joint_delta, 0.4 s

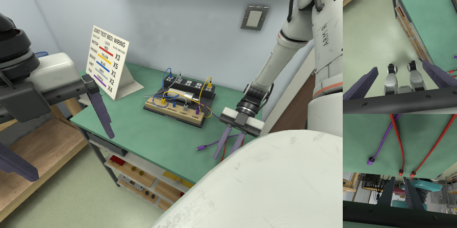R joints -43 134 -36 107 -162 -67 7, 213 -337 47, -19 80 -58, -97 -23 0, 28. L joints 112 12 -85 95 -68 97 -94, 373 -10 244, 0 0 -100, 0 -100 0, 128. Torso joints 357. Base. Head -40 44. Camera 133 -53 490, 55 -47 -69, -65 -76 0

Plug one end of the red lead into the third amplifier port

R457472542512502551491500 L500501500501500500500500 B500500500
